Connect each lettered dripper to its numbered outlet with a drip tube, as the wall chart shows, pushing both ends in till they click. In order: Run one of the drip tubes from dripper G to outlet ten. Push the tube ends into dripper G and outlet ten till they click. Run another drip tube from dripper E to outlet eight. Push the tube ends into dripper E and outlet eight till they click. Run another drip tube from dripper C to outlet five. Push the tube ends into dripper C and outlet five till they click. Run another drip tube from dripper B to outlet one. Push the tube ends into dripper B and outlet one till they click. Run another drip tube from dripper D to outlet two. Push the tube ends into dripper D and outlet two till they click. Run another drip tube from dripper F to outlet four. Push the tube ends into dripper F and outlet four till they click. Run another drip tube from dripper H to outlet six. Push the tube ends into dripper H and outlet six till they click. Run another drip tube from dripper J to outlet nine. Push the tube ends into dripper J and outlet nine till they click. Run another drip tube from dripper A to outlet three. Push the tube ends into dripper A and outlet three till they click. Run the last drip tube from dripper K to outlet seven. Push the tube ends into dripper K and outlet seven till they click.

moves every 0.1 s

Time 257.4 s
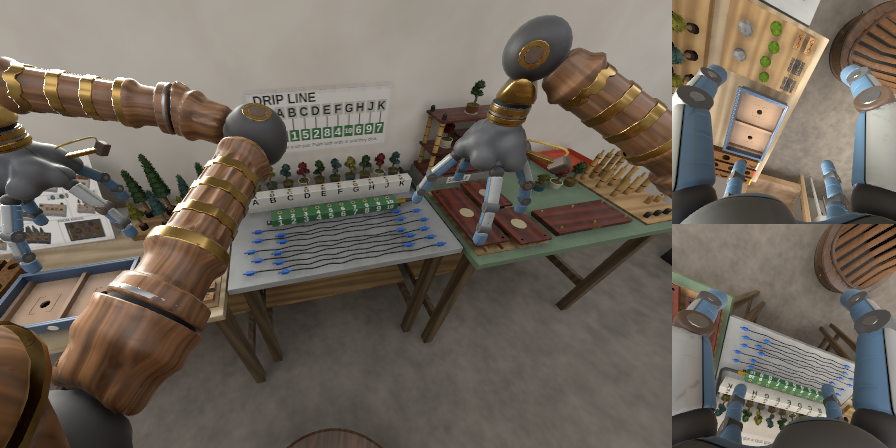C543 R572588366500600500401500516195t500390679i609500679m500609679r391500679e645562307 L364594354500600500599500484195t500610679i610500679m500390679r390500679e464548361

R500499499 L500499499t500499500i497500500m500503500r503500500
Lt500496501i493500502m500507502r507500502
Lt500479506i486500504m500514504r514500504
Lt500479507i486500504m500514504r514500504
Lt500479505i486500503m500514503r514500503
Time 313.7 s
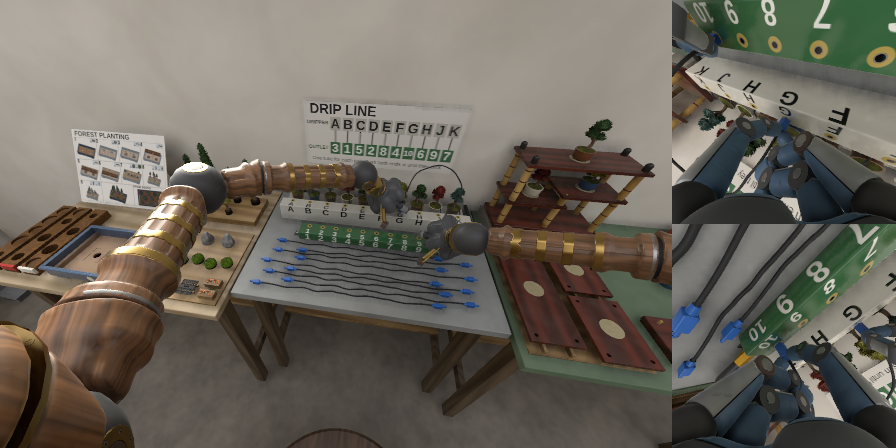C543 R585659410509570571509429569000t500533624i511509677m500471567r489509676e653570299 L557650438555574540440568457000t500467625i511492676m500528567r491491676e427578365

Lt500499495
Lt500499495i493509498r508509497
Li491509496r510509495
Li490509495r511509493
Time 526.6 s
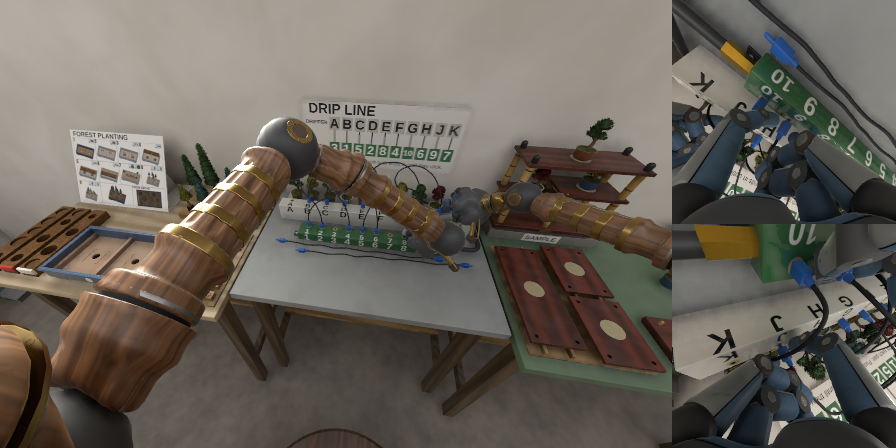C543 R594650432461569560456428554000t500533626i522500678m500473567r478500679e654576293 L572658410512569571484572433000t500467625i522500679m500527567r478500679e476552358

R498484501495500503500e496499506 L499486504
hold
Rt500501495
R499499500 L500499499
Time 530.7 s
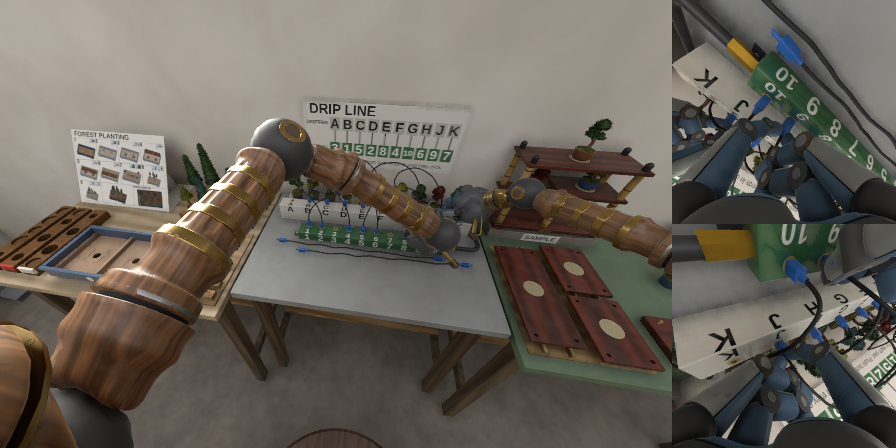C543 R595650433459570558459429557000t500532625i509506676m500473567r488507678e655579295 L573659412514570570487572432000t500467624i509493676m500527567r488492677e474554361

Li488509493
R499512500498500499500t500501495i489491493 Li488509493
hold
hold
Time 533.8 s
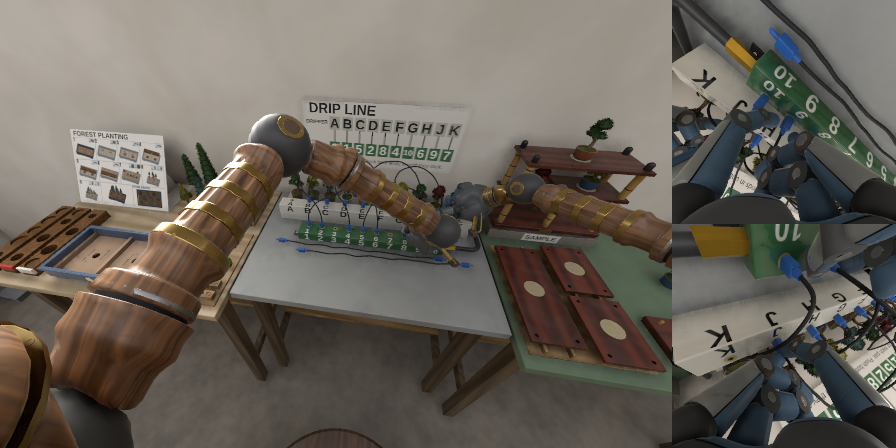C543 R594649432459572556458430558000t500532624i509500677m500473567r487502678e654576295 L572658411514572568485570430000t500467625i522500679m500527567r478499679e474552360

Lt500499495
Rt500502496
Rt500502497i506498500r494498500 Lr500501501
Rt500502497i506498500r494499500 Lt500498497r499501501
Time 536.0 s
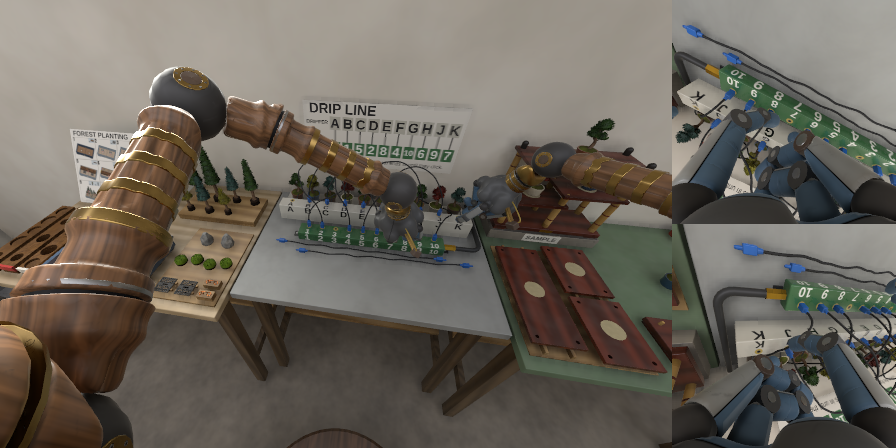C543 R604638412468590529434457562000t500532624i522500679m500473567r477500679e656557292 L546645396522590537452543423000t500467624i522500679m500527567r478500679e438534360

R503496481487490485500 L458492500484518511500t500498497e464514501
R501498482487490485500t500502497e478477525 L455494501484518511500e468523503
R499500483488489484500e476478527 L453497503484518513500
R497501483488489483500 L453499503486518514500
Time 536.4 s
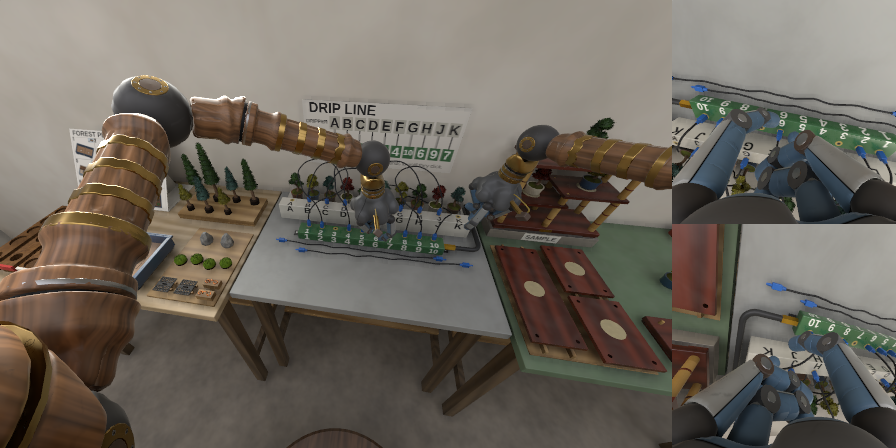C543 R606638403486599509419484556000t500533626i522500679m500473567r477500679e648546300 L527642396512599511427516433000t500467626i522500679m500527567r478500679e424538360

R497504483489490483500 L454501503487518515500
R497505484490490483500t500501495 L454503504488518516500t500499496e506511504
R496507485490490482500 L455505505490518517500t500499495e513506504
R495509486491489482500 L457507505491519518500t500499496e517506504
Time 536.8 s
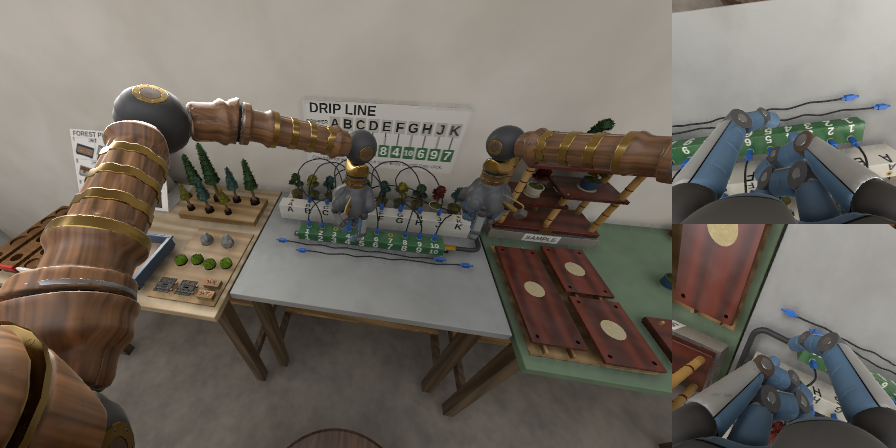C543 R606641396511599494411512544000t500533624i522500679m500473567r477500679e639540309 L507644397490599493411488455000t500467624i522500679m500527567r478500679e423541360

R494511487491489482500t500502497 L459508505492519519500e521506504
R493512487492490481500 L461509505494518520500t500498497e523506504
R492514488493490481500 L464511505496518520500e524507504
R492515489494490481500e471511526 L467513504497519520500e526508504
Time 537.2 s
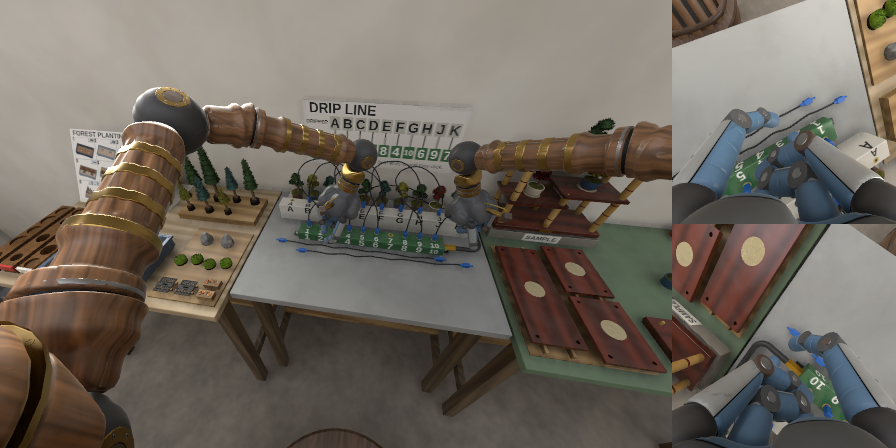C543 R605647390538592487412540526000t500533626i522500679m500473567r477500679e628537318 L489648400462592491410460483000t500467626i522500679m500527567r478500679e430543362

R492517490495490481500e475522525 L472515503498519520500e528510504
R492519492496490481500 L476516503499518520500e530511504
R490523493496491481500t500501496 L482520502500516519500t500499496
R489524494497492483500t500501495 L486523501501513517500t500499495
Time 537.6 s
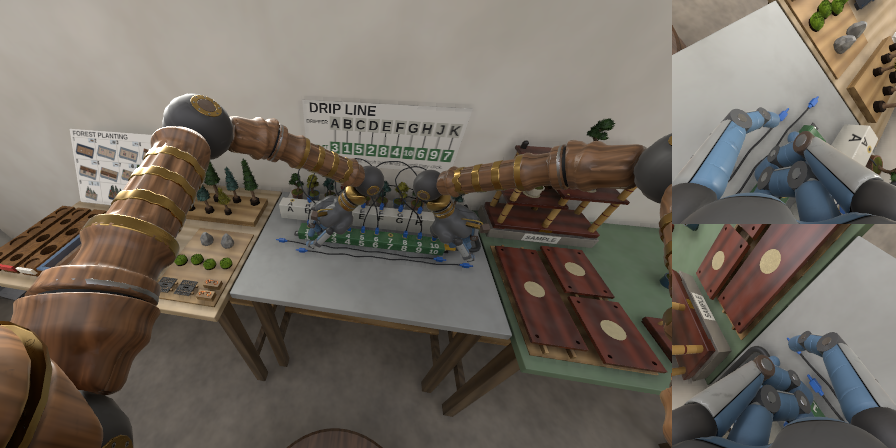C543 R603655387563577488424564511000t500533625i522500679m500473567r477500679e616545328 L478655402437577502423437506000t500467625i522500679m500527567r478500679e440546363

R490523496499495489500t500501496 L492523500501508511500t500499496
R493519498 L498519499501503505500
R496512498500500499500t500502497 L500511498t500498497
hold
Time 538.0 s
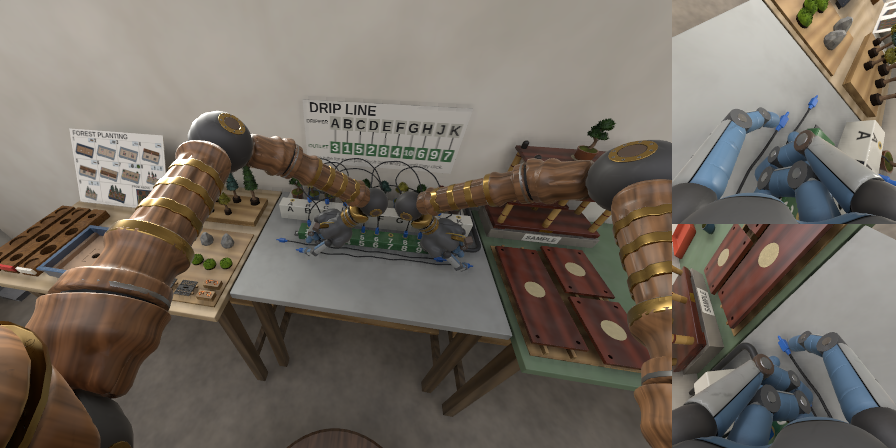C543 R600663386571570490431572507000t500533625i522500679m500473567r477500679e610552333 L476663402429570507431429511000t500467625i522500679m500527567r478500679e446553364

L500500499
hold
hold
Rt500501496 Lt500499496
Rt500501495 Lt500499495
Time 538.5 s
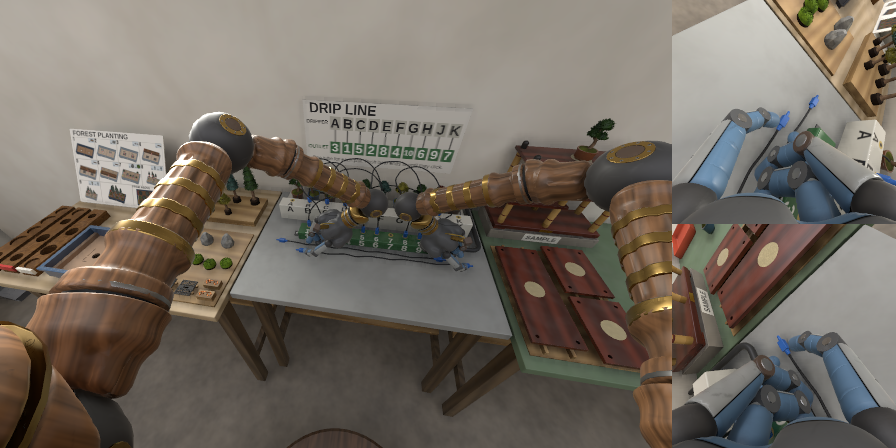C543 R600663386571570490430571507000t500533624i522500679m500473567r477500679e610552333 L476663402429570508431429511000t500467624i522500679m500527567r478500679e446553364

Rt500501496 Lt500499496
R500499499
Rt500502497 Lt500498497
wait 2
R502501500 L498501499500502500500
R507505501 L493505499501507499500
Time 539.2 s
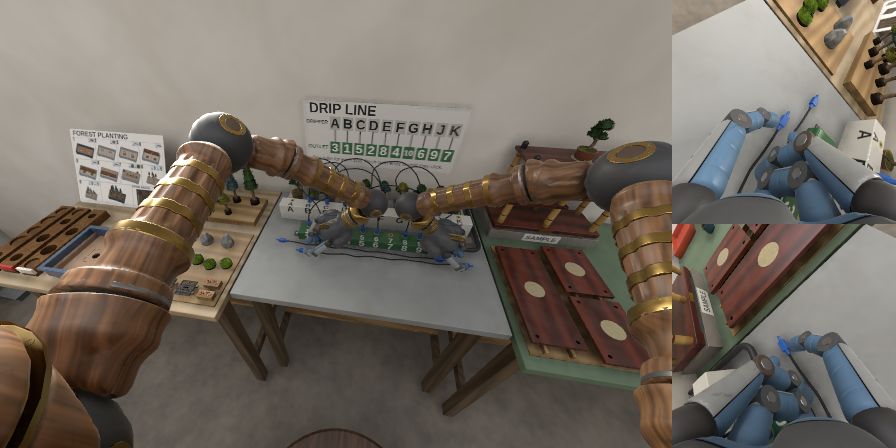C543 R601664386571570490430571507000t500533625i522500679m500473567r477500679e610552333 L476663402429570508431429511000t500467625i522500679m500527567r478500679e446553364

R511507501t500501496 L489508499501510499500t500499496
R512507501t500501495 L488509499500511500500t500499495
R509508500501500500500t500501496 L490508499500509500500t500499496
R505509499 L495509499
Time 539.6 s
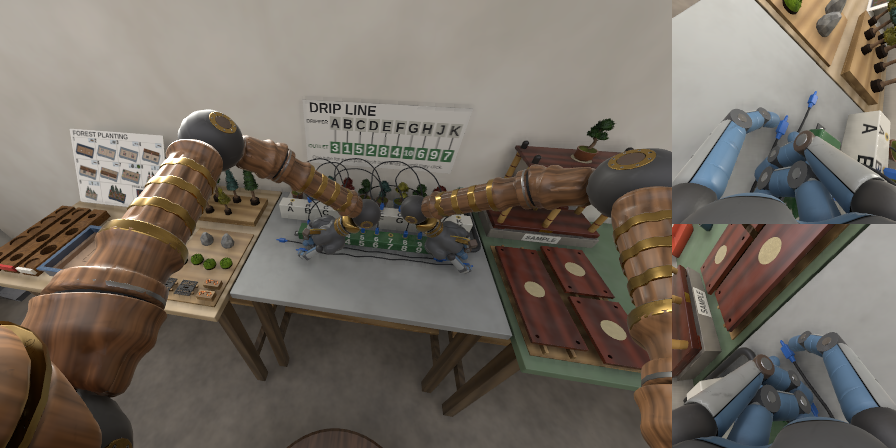C543 R606667387571570490430571507000t500533624i522500679m500473567r477500679e612555332 L471667403432570519433429521000t500467624i522500679m500527567r478500679e442552364

R501508499t500502497 L499509499t500498497
R500506500 L500507499
R499504499 L500504499
R499502499 Lr499499500
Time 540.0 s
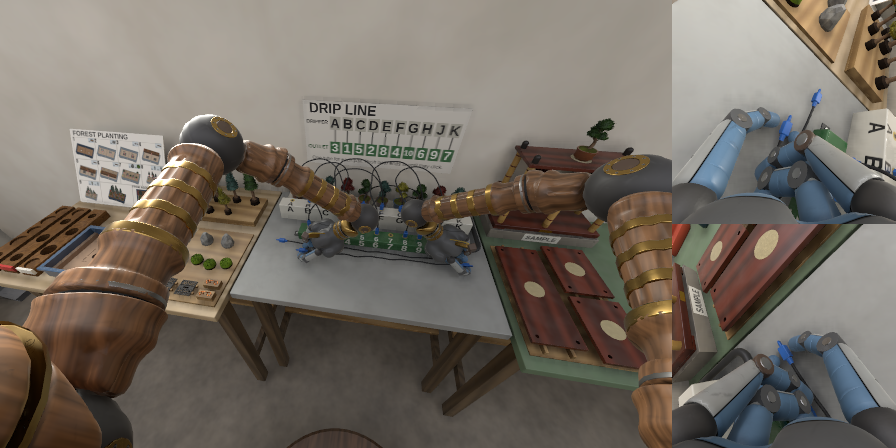C543 R606670387571570491430571508000t500533626i522500679m500473567r479499678e612557333 L471670403432570520433429521000t500467626i522501679m500527567r478501679e442554364

Rr498502501 Li501499500
Rt500501496i501501501r497503502 Lt500499496r498497500
Rt500501495i501502502r496505502 Lt500499495i502498500r498495500
Rt500501496r495506502 Lt500499496i502497500r498494500
Ri501503502r494507502 Lr498493501
Rt500502497i502504501r493507502 Lt500498497i493499499r507497499
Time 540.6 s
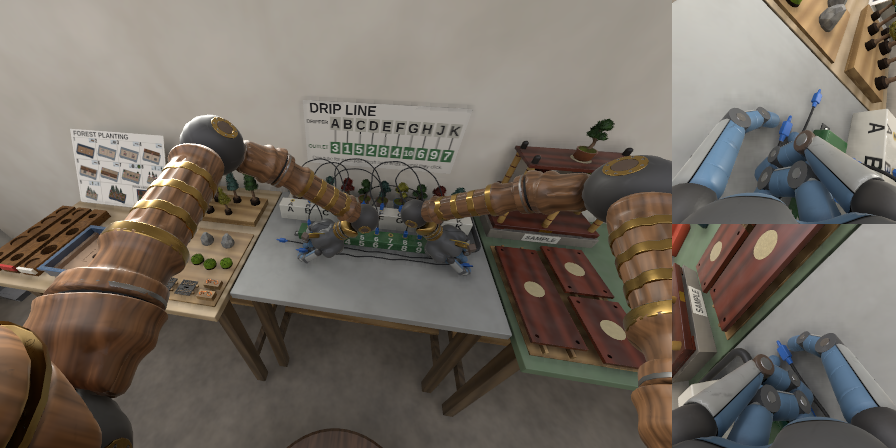C543 R606670388571570491431572508000t500533625i521500679m500473567r478500679e612557333 L471670403432570520433429521000t500467625i522500678m500527567r478500678e442554365

Ri503504500r493507502 Li490499496r510498496
Ri504504500r492507502 Lr509498496
Ri505504500
Li497500499r503498499
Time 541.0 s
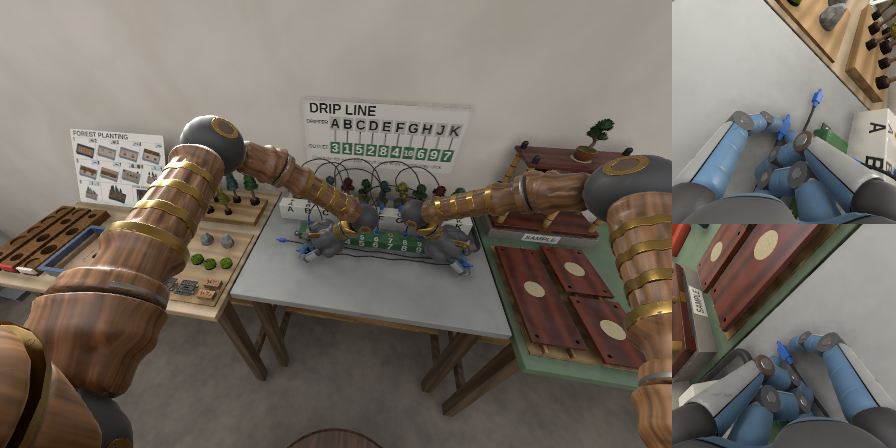C543 R606670387571570491431572508000t500533625i523501678m500473567r478500678e612557333 L471670403432570520433429521000t500467625i515499676m500527567r485500676e442555365

Lt500499496r504498499
R499501500499500501500 Lt500499495r505498498
Lt500499496
L499500499t500498497
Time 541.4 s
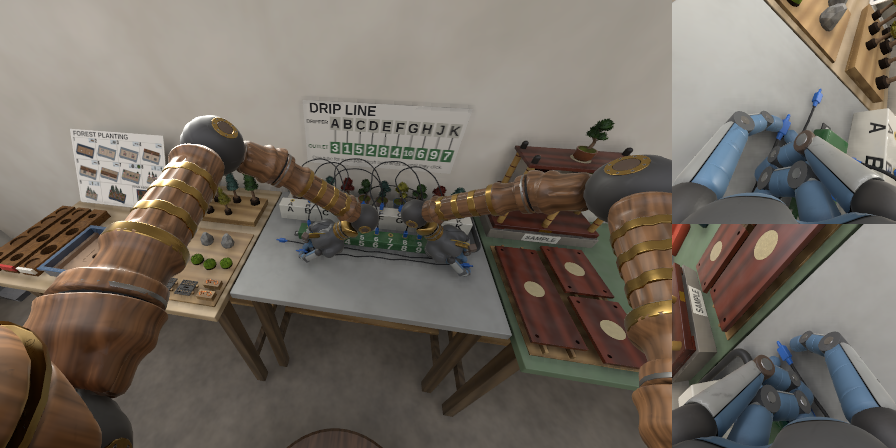C543 R606670387571570491430571508000t500533625i524501678m500473567r478501678e613557333 L471670403432571520433429521000t500467625i515499676m500527567r486500676e442555365

Lr505497498
Lt500499495
Lt500499496
Lt500499495i496500498r504498499
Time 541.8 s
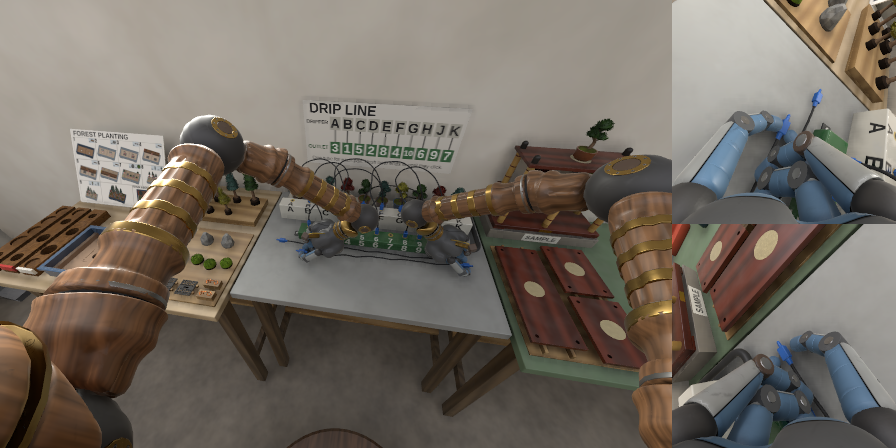C543 R606670387571570491430571508000t500533626i524501678m500473567r478501678e613557333 L471670403432571520433429521000t500467624i516499676m500527567r486499676e442554365

Ri494499500r507499499 Lt500499496
Rt500501496i493499499r510499496 Lt500498497
Rt500501495r509500496
Rt500501496 Li495500497
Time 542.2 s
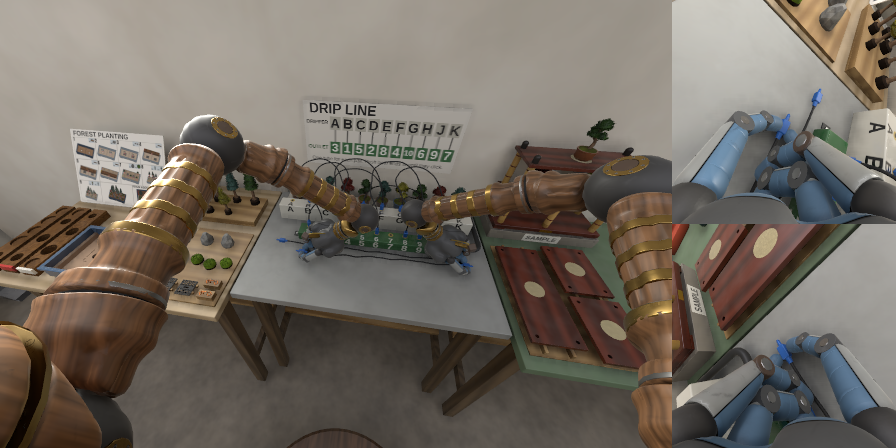C543 R606671387571570491430571507000t500533624i518499678m500473567r486500676e612557333 L471670403432571520433429521000t500467625i516499677m500527567r487499676e442554364

Rr502500499 Lt500499496r502497499
Rt500502497
Ri498500500r502500499 Lt500499495
Ri497500500r504500499 Lt500499496
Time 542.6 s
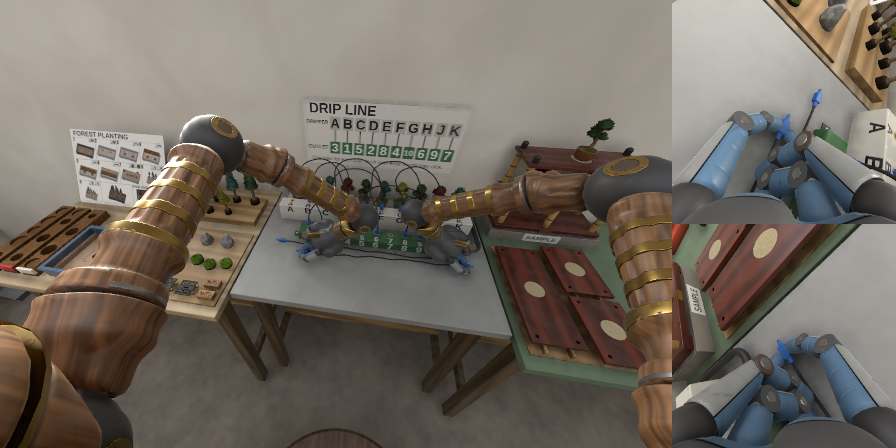C543 R606671387570570490430571507000t500533625i518499678m500473567r487500675e612557333 L471670403432571520433429521000t500467624i516500676m500527567r487499677e442554364

Ri496500500r505500498 Lt500498497
Rt500501496r505499498 Lt500498497
Rr506499497
Rt500501495i497501498 Lt500499496
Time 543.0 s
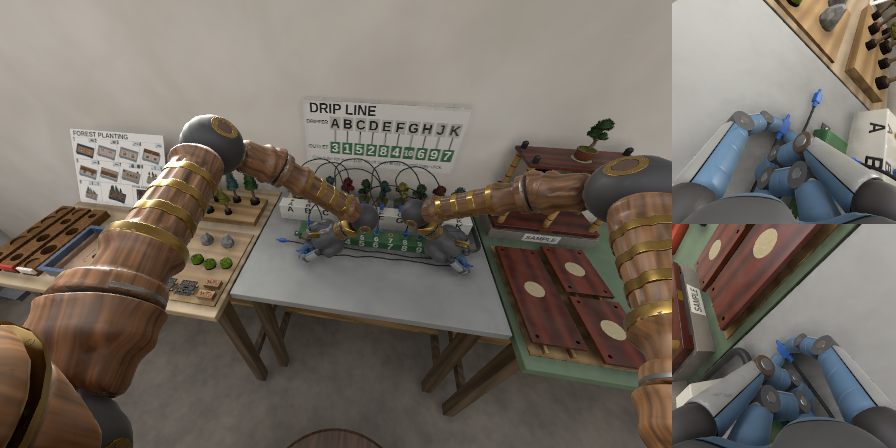C543 R606671387570570490430571507000t500533624i517498679m500473567r488499675e612557333 L471670403432571520433429521000t500467625i516500676m500527567r486499677e442554364

Rt500501496
Rt500502497i488502493r511501494 Lt500499495
Rt500502496 Lt500499496
Rt500501495 Lt500498497r502497499
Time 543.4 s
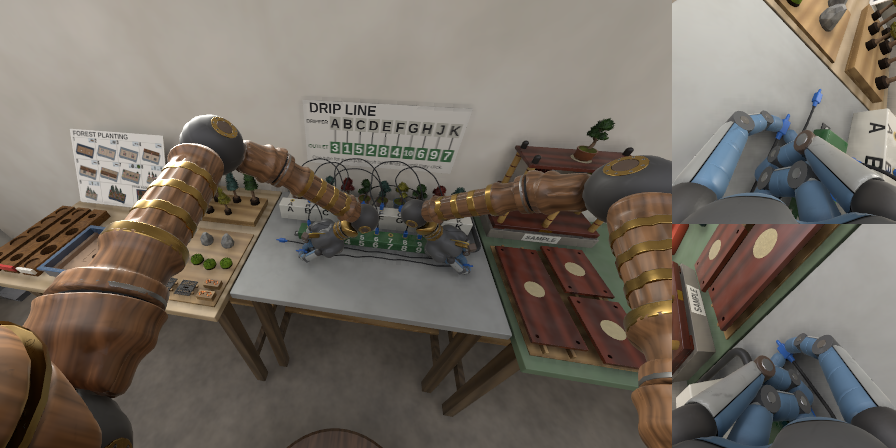C543 R606671387570570490430571507000t500533624i517498678m500473567r490500675e612557333 L471670403432571520433429521000t500468624i516500676m500527567r486499677e442554364

Rt500501496 Lt500498497
Rt500501495r509499494
Rt500501496 Lt500499496
Rt500502497
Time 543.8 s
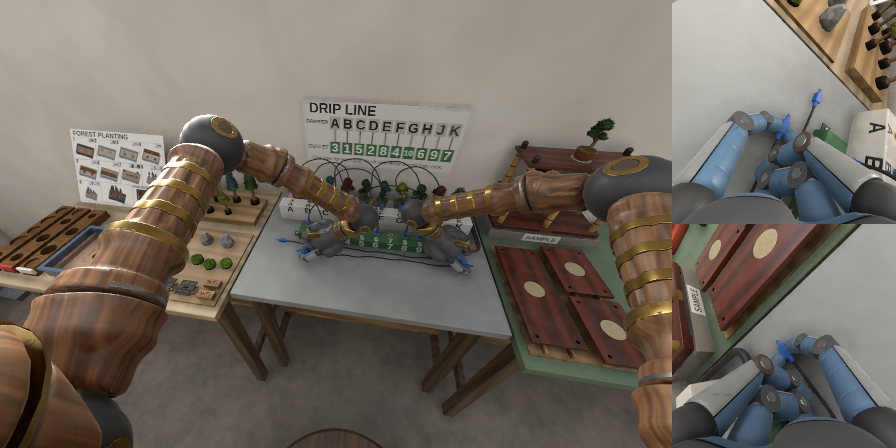C543 R606671387570570490430571507000t500532624i517498678m500473567r490500674e612557333 L471670403432571520433429521000t500467624i515500676m500527567r486499676e442554364

Lt500499495r501497500
Lt500499496
Lt500498497
Lt500498497
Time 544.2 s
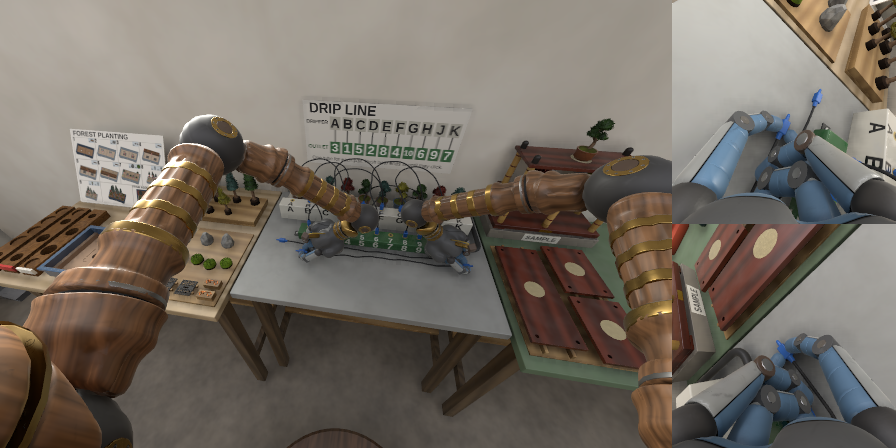C543 R606671387570570490430571507000t500533625i517498678m500473567r490500674e612557333 L471670403432571520433429521000t500467625i515500676m500527567r486499677e442554364

hold
Lt500499495
Li490500495r512500493
Lt500499495
Lt500499496
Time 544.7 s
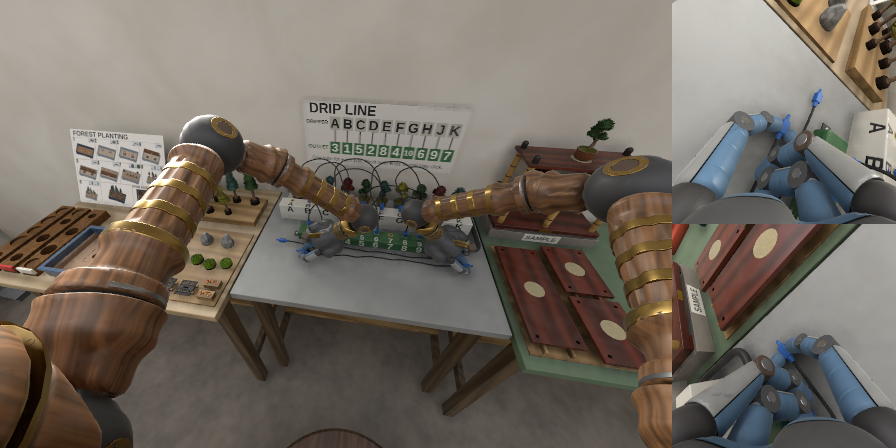C543 R606671387570570490430571507000t500533625i517498678m500473567r490500674e612557333 L471670403432571520433429521000t500468624i515500676m500527567r487500676e442554364

Lt500498497r510500494
Lt500498497i489500494r510499494
hold
Lt500499495
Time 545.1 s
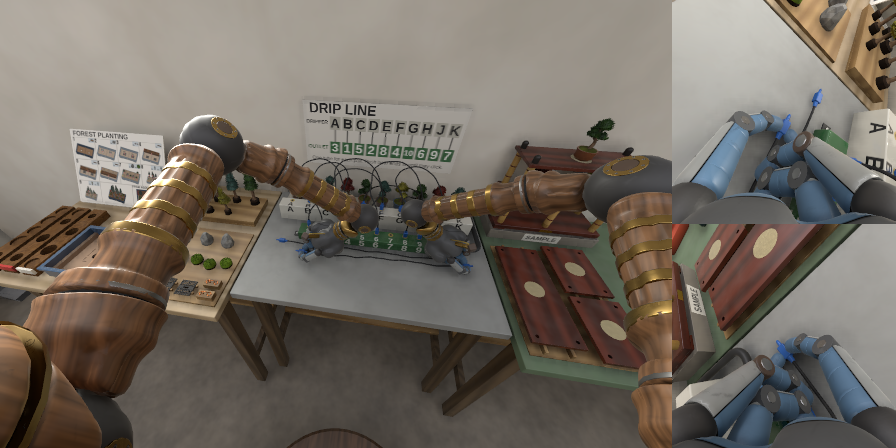C543 R606671387570570490430571507000t500533625i517498678m500473567r490500674e612557333 L471670402432571520433429521000t500467625i515500676m500527567r487500676e442554364

Lr509499495
hold
hold
R500495499 L499495499
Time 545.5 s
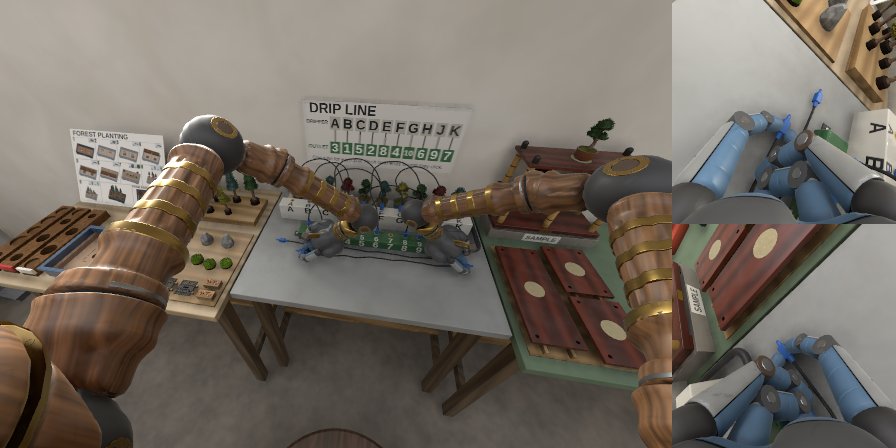C543 R606670387570570490430571507000t500533625i517499678m500473567r490500674e612557332 L471670402432571520433429522000t500468624i515500676m500527567r487499676e442554364

R500489499 L499489499
R499482499 L499480500
R497475500 L498472500500500499500
R492463502501502504500e502478495 L497458504499499495500e484472495
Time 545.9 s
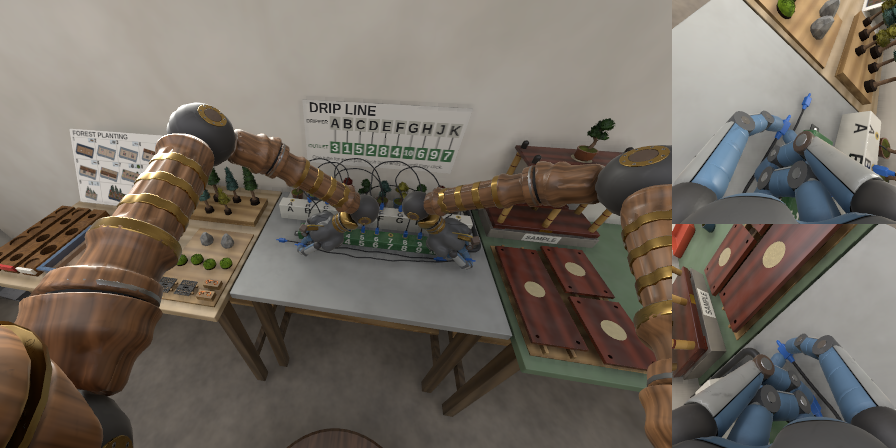C543 R605662387570571490429570508000t500533625i517499678m500473567r490500674e614553331 L471660403433572519432430522000t500468624i515500676m500527567r487498676e439549363

R486452505502506508500e505473492 L496446509497497491500
R481445509502514511500e502478494 L495438516497492487500e459478491
R477444513503522513500e496485499 L494437523496487485500
R474446519504525513500e492490502 L493439531496485484500
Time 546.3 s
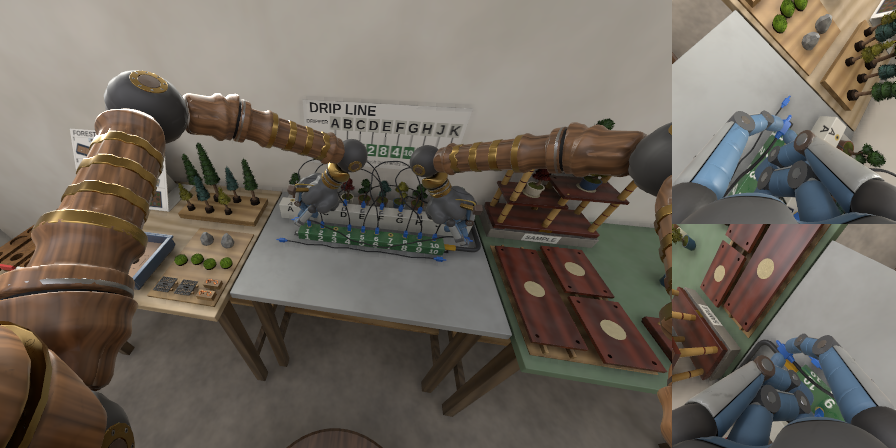C543 R596639392553582480423557529000t500533625i517499678m500473567r490500674e616541328 L470634411447584508417446514000t500468624i515500676m500527567r487498676e424536359

R475449522505526513500e489494505 L496441536498485484500
R481452521506526512500e491496504 L498444541499485484500
R488455520508526511500e495495501 L501449544500484483500
R496461520509527511500e500495498 L503455545501484483500
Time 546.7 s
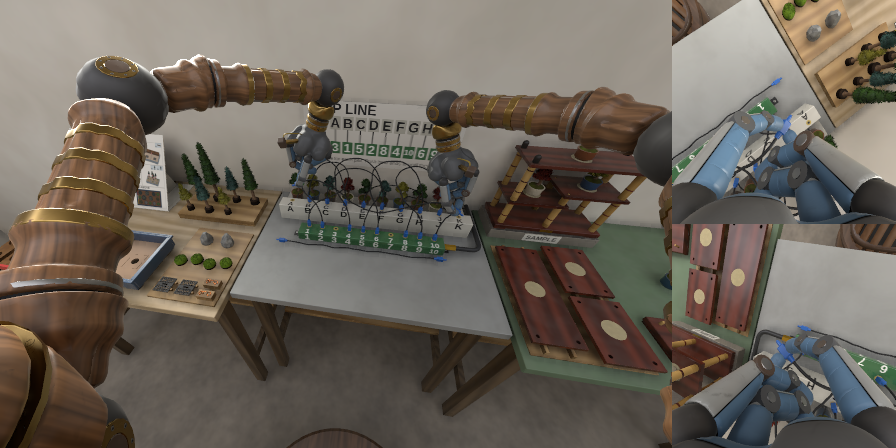C543 R588619401528592473432539563000t500533625i517499678m500473567r490500674e613536327 L470611429469595496405469494000t500468624i515500676m500527567r487498676e419531356

R501466519510527510500 L505462544502485483500
R501473518511526509500 L504471543504485484500
R495480517512526508500 L501479541505484484500
R479486519510527505500e492500505 L495486538506484483500
